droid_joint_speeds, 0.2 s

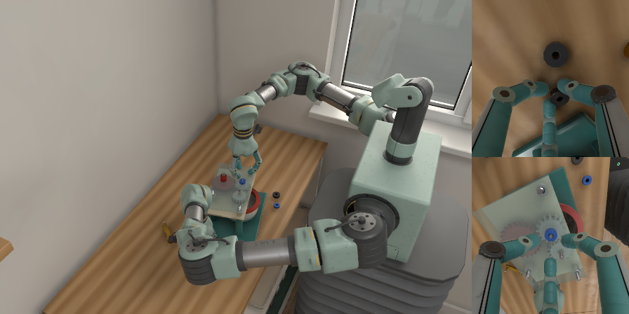R joints 94 27 -89 104 -122 111 81, 473 -89 1072, 0 0 -100, -76 64 0, 33, tips 0 -25 147, 21 13 146, -22 12 146. L joints 77 29 -97 90 -129 92 37, 518 138 895, 0 0 -100, 100 1 0, 19, tips 0 19 147, 10 -6 143, -18 -12 147. Torso joints 455. Base. Camera 34 899 2039, 33 -69 -64, -90 -43 0

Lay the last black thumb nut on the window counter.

[-0.08, -0.01, -0.02, 0.02, -0.05, -0.06, 0.05, 0.76, 0.000, 0.000, 0.000, 0.000, 0.000, 0.000, 0.000, 0.000, 0.000, 0.00, 0.00, 0.00, 0.00, 0.00, 0.00, 0.00, 0.97, -0.005, 0.024, 0.012, -0.008, 0.000, 0.000, -0.012, -0.030, 0.012, 0.000, 0.000, 0.000, 0.00]
